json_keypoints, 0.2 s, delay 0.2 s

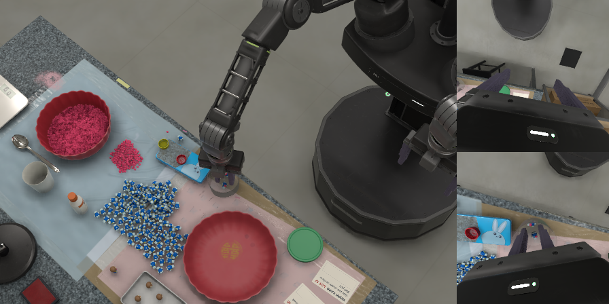R 651 -221 24, 0 0 -100, -47 88 0, 28. L 418 204 268, 0 0 -100, 0 100 0, 110. Camera 1077 307 1510, -30 -34 -89, -67 74 -7
{"right": {"points": [651.0, -221.0, 144.5, 662.2, -241.7, 24.4, 639.5, -199.6, 24.6]}, "left": {"points": [418.2, 204.3, 388.3, 418.1, 269.4, 268.3, 418.0, 139.4, 268.3]}}

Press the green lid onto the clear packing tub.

{"right": {"points": [651.6, -221.0, 152.3, 662.8, -241.7, 32.2, 640.1, -199.5, 32.4]}, "left": {"points": [418.2, 204.2, 388.3, 418.1, 269.3, 268.3, 418.1, 139.3, 268.3]}}
